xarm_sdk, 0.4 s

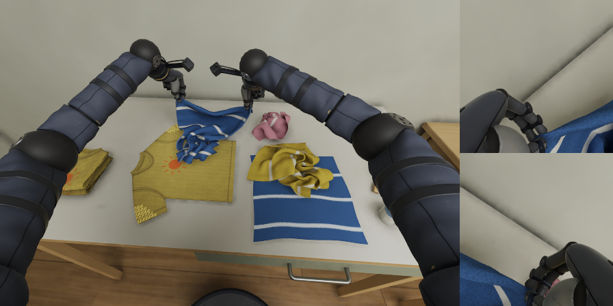R 709 -63 140, 1 0 -100, 99 -17 1, 0, tips 18 43 122, 23 58 125, 5 55 124, -10 43 56, -22 42 51. L 743 182 147, 0 0 -100, -99 14 0, 0, tips 16 -44 122, 23 -59 125, 6 -57 123, -10 -43 56, -22 -42 51. Base. Head 0 49. Camera 129 0 553, 66 0 -75, 0 -100 0
right.set_servo_cartesian([709.2, -63.2, 139.8, 179.7, 0.0, 80.2])
right.set_gripper_position(0)
right.move_thumb(17.8, 43.4, 121.8)
right.move_index(23.3, 58.1, 125.0)
right.move_middle(5.0, 55.2, 123.9)
right.move_ring(-10.2, 43.1, 56.1)
right.move_little(-21.8, 41.9, 51.1)
left.set_servo_cartesian([743.2, 181.5, 147.5, -179.8, -0.2, -97.9])
left.set_gripper_position(0)
left.move_thumb(16.3, -44.0, 121.6)
left.move_index(22.9, -59.3, 124.6)
left.move_middle(5.8, -57.3, 123.5)
left.move_ring(-9.9, -43.2, 55.8)
left.move_little(-21.7, -41.6, 51.0)
base.move(0.0, 0.0, 0.0)
head.move(0.0, 48.7)

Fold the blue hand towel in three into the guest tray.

right.set_servo_cartesian([693.8, -62.3, 196.8, 180.1, 0.1, 82.5])
right.move_thumb(18.2, 60.0, 114.5)
right.move_index(21.3, 46.5, 120.5)
right.move_middle(5.1, 46.3, 119.3)
right.move_ring(-10.3, 43.4, 55.9)
right.move_little(-21.1, 41.0, 51.8)
left.set_servo_cartesian([723.2, 182.8, 201.0, -179.8, -0.2, -97.3])
left.set_gripper_position(3)
left.move_thumb(17.5, -61.0, 113.6)
left.move_index(21.3, -48.6, 120.7)
left.move_middle(5.5, -49.4, 119.5)
left.move_ring(-10.0, -43.5, 55.6)
left.move_little(-21.1, -40.8, 51.6)
base.move(0.2, 0.0, 0.0)
